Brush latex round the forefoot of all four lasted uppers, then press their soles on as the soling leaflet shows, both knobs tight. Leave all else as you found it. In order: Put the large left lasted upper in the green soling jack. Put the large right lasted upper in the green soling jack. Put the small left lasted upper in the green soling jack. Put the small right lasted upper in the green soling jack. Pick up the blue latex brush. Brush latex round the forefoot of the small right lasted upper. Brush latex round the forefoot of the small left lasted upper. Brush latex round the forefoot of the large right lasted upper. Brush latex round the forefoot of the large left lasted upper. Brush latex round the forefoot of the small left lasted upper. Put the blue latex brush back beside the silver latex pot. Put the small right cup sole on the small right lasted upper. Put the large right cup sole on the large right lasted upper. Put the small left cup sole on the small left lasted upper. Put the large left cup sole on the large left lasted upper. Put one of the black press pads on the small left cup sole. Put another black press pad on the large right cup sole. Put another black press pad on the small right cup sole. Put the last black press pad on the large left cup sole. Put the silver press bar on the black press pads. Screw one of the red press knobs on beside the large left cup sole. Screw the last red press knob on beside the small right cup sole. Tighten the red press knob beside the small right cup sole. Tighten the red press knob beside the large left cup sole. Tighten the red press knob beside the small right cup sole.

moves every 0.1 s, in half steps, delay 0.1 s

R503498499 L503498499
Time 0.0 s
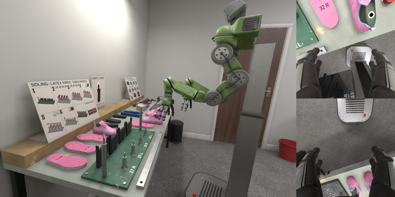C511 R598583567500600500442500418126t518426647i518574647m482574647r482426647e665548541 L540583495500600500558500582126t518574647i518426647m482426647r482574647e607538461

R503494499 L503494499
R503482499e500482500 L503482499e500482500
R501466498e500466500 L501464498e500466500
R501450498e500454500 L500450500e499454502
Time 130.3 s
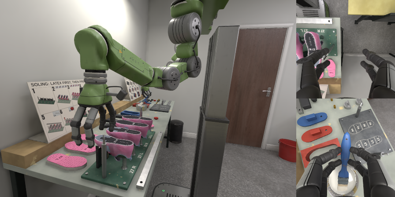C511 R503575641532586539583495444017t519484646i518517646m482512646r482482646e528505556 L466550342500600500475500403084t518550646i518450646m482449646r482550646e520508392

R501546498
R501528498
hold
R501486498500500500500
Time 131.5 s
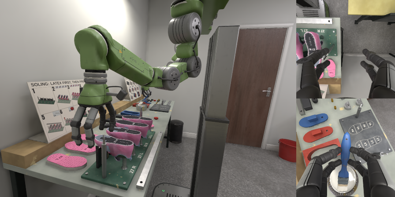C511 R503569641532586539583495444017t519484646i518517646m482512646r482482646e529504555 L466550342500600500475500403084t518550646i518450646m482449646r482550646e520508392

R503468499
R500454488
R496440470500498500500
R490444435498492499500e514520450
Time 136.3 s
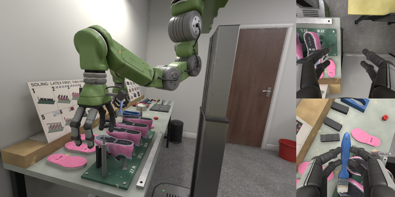C511 R459558470499589546598492517017t519484646i518517646m482512646r482482646e526502482 L466550342500600500475500403084t518550646i518450646m482449646r482550646e521508392

R506500522
R512500520
R517500519
R523500515
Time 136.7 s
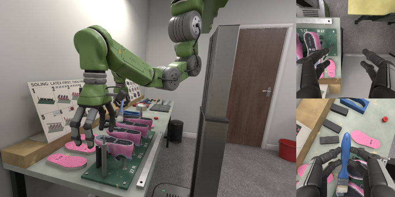C511 R461558474499589546598492517017t519484646i518517646m482512646r482482646e528503484 L466550342500600500475500403084t518550646i518450646m482449646r482550646e521508392

R528500511
R530500503
R530500499
R528500495
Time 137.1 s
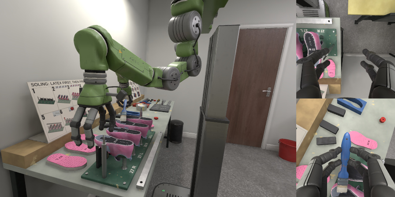C511 R466558475499589546598493517017t519484646i518517646m482512646r482482646e533504486 L466550342500600500475500403084t518550646i518450646m482449646r482550646e521508392

R528500495
R527500492
R529500493
R527500492
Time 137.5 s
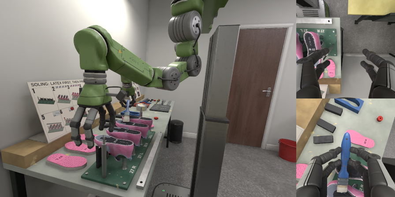C511 R471558473499588547598493517017t519484646i518517646m482512646r482482646e537504487 L466550342500600500475500403084t518550646i518450646m482449646r482550646e520508392

R528500491
R523502492
R513500498
hold
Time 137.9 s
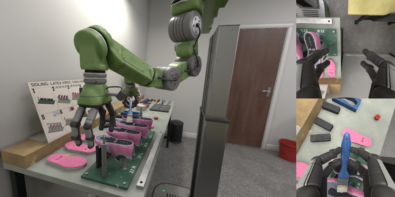C511 R475558472499588547598493517017t519484646i518517646m482512646r482482646e539504487 L466550342500600500475500403084t518550646i518450646m482449646r482550646e520508392

hold
R504490500
R504478500
R497464501
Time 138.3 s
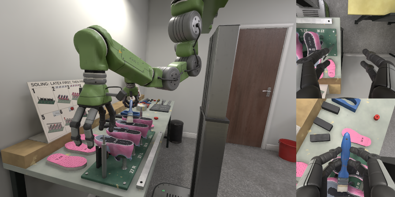C511 R476556472499588547598492517017t519484646i518517646m482512646r482482646e539503487 L466550342500600500475500403084t518550646i518450646m482449646r482550646e520508392

R491458504
R491470504
hold
hold
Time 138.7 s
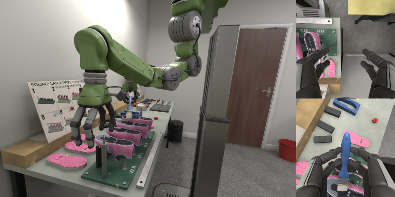C511 R474551472499588547598492517017t519484646i518517646m482512646r482482646e538500487 L466550342500600500475500403084t518550646i518450646m482449646r482550646e520508392

Rr500536480
R505498507
R510498535500504500500
R514498570502508501500
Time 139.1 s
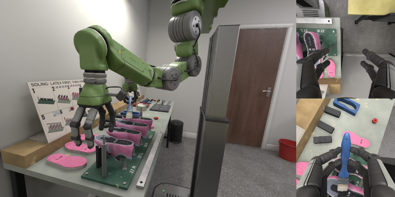C511 R474551474499588547598492516017t519484646i518517646m482512646r482482646e539500488 L466550342500600500475500403084t518550646i518450646m482449646r482550646e521508392

R520498605502514501500
R523498627502518501500e540522552
R527500641502518501500
R528502644502518501500
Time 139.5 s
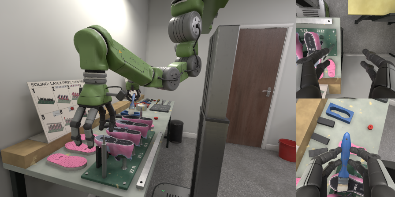C511 R478551499504588547600493505017t519484646i518517646m482512646r482482646e547504498 L466550342500600500475500403084t518550646i518450646m482449646r482550646e520509392

R526502643502518501500
R523504643503520499500
R510504643503518499500
R495506641503518502500
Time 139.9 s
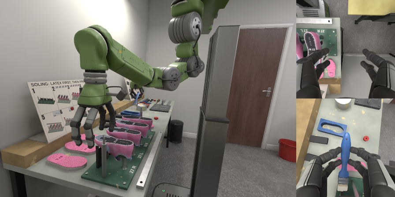C511 R482552528510588546599493492017t519484646i518517646m482512646r482482646e552509505 L466550342500600500475500403084t518550646i518450646m482449646r482550646e520509392

R486506641503518502500
R490504641503516502500
R514502640503516502500
R541502637503516502500
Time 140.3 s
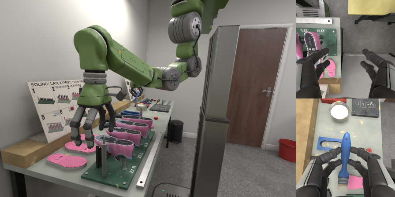C511 R481553556516588545598493479017t519484646i518517646m482512646r482482646e546512511 L466550342500600500475500403084t518550646i518450646m482449646r482550646e520509392

R559504633503516502500
R563504633503518502500
R552504637504518500500
R539504640504518500500
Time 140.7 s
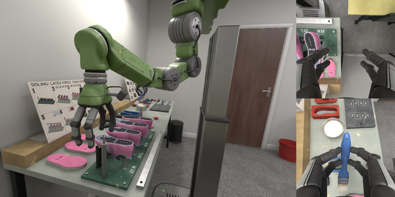C511 R493554583521587544594494467017t519484646i518517646m482512646r482482646e545514518 L466550342500600500475500403084t518550646i518450646m482449646r482550646e520509392

R528504644502518501500
R525506644502518501500
R524504646503518502500
R525502644504518500500
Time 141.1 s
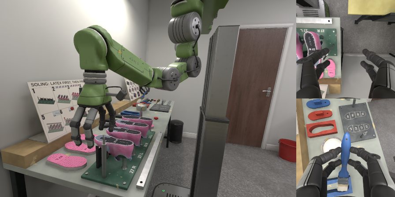C511 R498556612527587541589494454017t519484646i518517646m482512646r482482646e537511534 L466550342500600500475500403084t518550646i518450646m482449646r482550646e520509392

R524500634503516502500
R522500620503514502500
R516500594503510502500
R511498566503506502500
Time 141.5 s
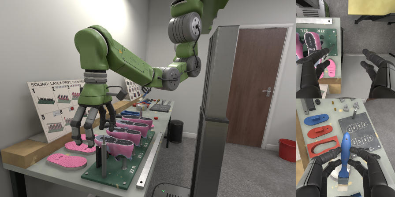C511 R503557637532587538583494445017t519484646i518517646m482512646r482482646e530502552 L466550342500600500475500403084t518550646i518450646m482449646r482550646e520509392

R505498532503504502500
R501496510
hold
hold
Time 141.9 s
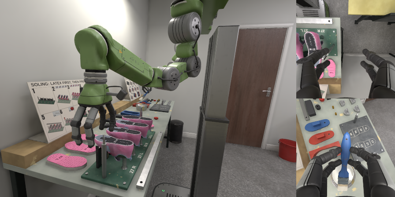C511 R503557641532587539582495443017t519484646i518517646m482512646r482482646e529500555 L466550342500600500475500403084t518550646i518450646m482449646r482550646e520509392

hold
hold
R498498499
R499498497
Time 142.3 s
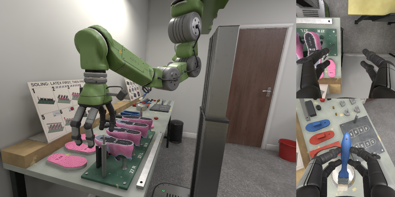C511 R503557641532587539582495443017t519484646i518517646m482512646r482482646e529501555 L466550342500600500475500403084t518550646i518450646m482449646r482550646e520509392

R499498497
hold
hold
hold
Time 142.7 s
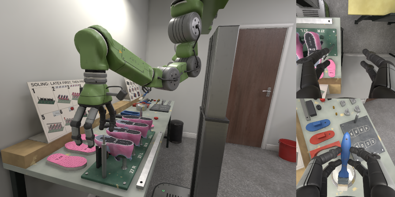C511 R503557641532586539582495443017t519484646i518517646m482512646r482482646e529500555 L466550342500600500475500403084t518550646i518450646m482449646r482550646e520509392

R504522497
R503548499
R504572497
R503578499
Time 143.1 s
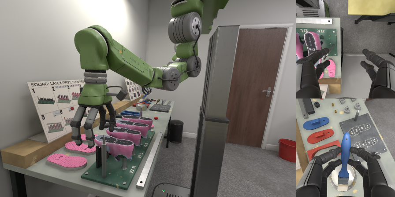C511 R503565641532586539582495443017t519484646i518517646m482512646r482482646e529502555 L466550342500600500475500403084t518550646i518450646m482449646r482550646e520509392

R501578498
R501566498
R501552498
R503538499e495510504 Le500498500
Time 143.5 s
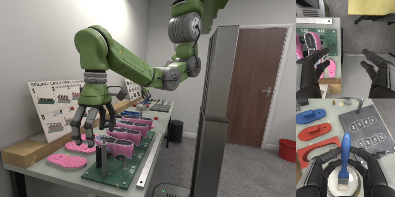C511 R503580641532586539582495443017t519484646i518517646m482512646r482482646e527504557 L466550342500600500475500403084t518550646i518450646m482449646r482550646e520509392

R501518498
R501502498
R501470498
R503448499
